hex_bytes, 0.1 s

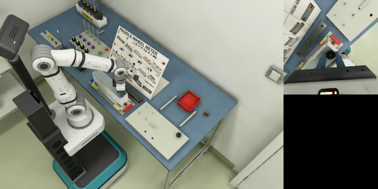R -114 1233 852, 0 100 0, 5 0 -100, 29. Base. Camera 1356, 0 83 56, 100 0 0

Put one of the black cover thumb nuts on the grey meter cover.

8067FE8007FF7FFA8BD0F800800800
